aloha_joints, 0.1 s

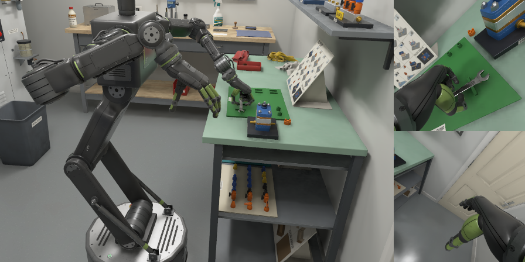R joints 112 106 -86 123 -93 78 -163, 342 -450 1137, 1 -1 -100, 100 0 1, 96, tips 15 -12 123, 21 106 124, 4 106 125, -13 107 122, -28 104 102. L joints 79 58 -108 112 32 -54 80, 482 251 876, 0 1 -100, -100 -2 0, 14, tips 17 -26 106, 17 -68 108, 6 -43 74, -10 -40 66, -21 -39 59. Torso joints 477. Base. Camera 453 -1288 1489, -11 89 -44, 99 13 2
[1.370, 1.019, -1.886, 1.955, 0.563, -0.940, 1.396, 0.15, 0.017, -0.026, 0.106, 0.017, -0.068, 0.108, 0.006, -0.043, 0.074, -0.010, -0.040, 0.066, -0.021, -0.039, 0.059, 1.954, 1.851, -1.507, 2.148, -1.623, 1.368, -2.844, 1.00, 0.015, -0.012, 0.123, 0.021, 0.106, 0.124, 0.004, 0.106, 0.125, -0.013, 0.107, 0.122, -0.028, 0.104, 0.102, 0.477, 0.000, 0.000, 0.000]

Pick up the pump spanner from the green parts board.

[1.341, 1.006, -1.884, 1.935, 0.535, -0.934, 1.420, 0.15, 0.017, -0.026, 0.107, 0.017, -0.068, 0.108, 0.006, -0.043, 0.074, -0.010, -0.040, 0.065, -0.021, -0.039, 0.059, 1.955, 1.852, -1.506, 2.148, -1.622, 1.368, -2.844, 1.00, 0.015, -0.012, 0.123, 0.021, 0.106, 0.124, 0.004, 0.106, 0.125, -0.013, 0.107, 0.122, -0.028, 0.104, 0.102, 0.477, 0.000, 0.000, 0.000]
